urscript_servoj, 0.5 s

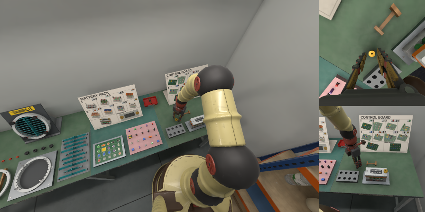R joints -1 12 49 93 0 25 -148, 514 12 43, 0 0 -100, -51 -86 0, 38. Torso joints 259. Base. Camera 48 188 938, 55 -3 -83, -5 -100 0
servoj([-0.0222, 0.2165, 0.8609, 1.6201, 0.0071, 0.4395, -2.5896])
rq_move(182)
set_torso([0.259])
set_base([0.000, 0.000, 0.0000])

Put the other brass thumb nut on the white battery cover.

servoj([-0.0251, 0.2403, 0.8720, 1.6074, 0.0018, 0.4193, -2.6013])
rq_move(190)
